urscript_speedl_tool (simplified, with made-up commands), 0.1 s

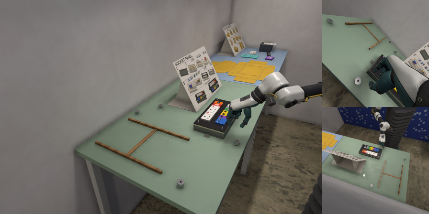R 299 507 743, -4 100 3, -95 -5 32, 18, tips 15 23 124, 15 69 125, 6 43 74, -10 40 65, -21 39 59. Base. Camera 599, -2 48 87, 100 4 0

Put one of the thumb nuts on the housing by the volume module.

speedl(in_tool([0.057, -0.040, 0.066, 0.14, 0.03, 0.05]), a=5)
rq_move(190)
set_thumb([0.000, 0.000, 0.000])
set_index([0.000, 0.000, 0.000])
set_middle([0.000, 0.000, 0.000])
set_ring([0.000, 0.000, 0.000])
set_little([0.000, 0.000, 0.000])
set_base([0.000, 0.000, 0.00])
